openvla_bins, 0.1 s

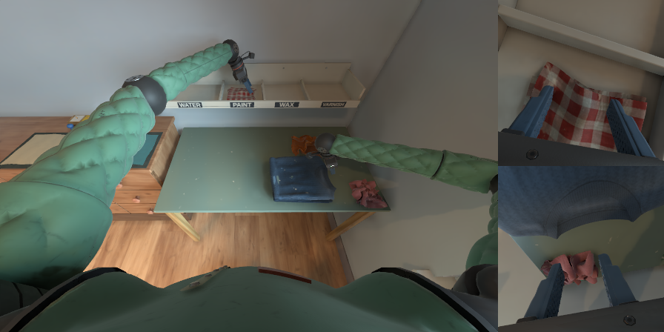R 429 12 864, 47 54 70, 0 -79 61, 41. L 5 -447 947, 47 51 73, 8 79 -61, 63. Base. Head 0 52. Camera 1620, 0 -61 -79

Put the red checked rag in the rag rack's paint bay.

128 128 128 128 128 128 95 127 126 126 128 120 117 153 128 128 128 128 128
